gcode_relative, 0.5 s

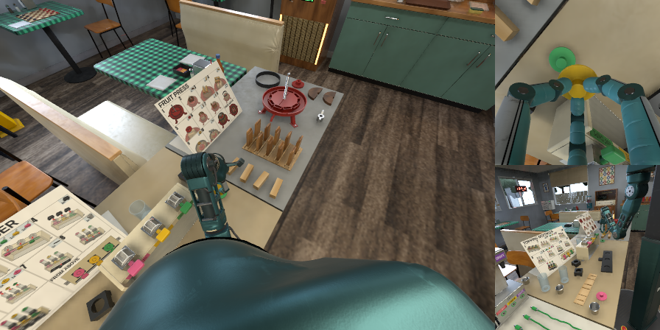R 450 -75 125, 0 0 -100, -77 64 0, 17, tips 0 -17 151, 15 9 151, -14 8 151. Base. Head -25 55. Camera 95 -31 749, 52 -24 -82, -42 -91 0

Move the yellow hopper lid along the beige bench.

G91 G1 X-83.4 Y16.8 Z-49.1 A-0.1 B-0.2 C-4.1 S2.2
